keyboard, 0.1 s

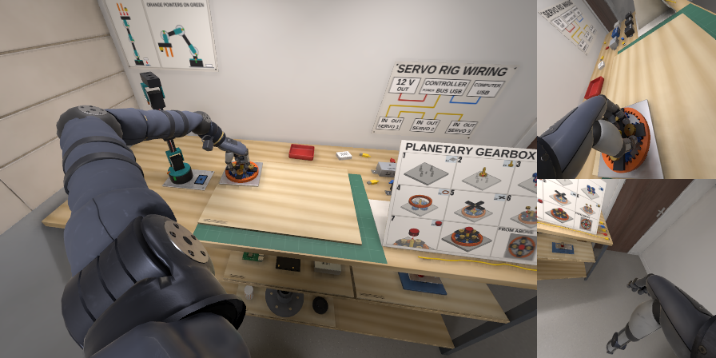R 534 279 -217, 0 100 0, 79 0 62, 96, tips 15 -12 123, 21 106 124, 4 106 125, -13 107 122, -28 104 102. L -110 491 640, 1 100 0, -97 1 -23, 12, tips 15 -28 125, 15 -66 126, 6 -43 74, -10 -40 66, -22 -39 60. Base. Head 52 40. Camera 547, 0 64 77, 100 0 0

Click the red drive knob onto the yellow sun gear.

L> x6 thumb -1 -3 0 index 0 4 0
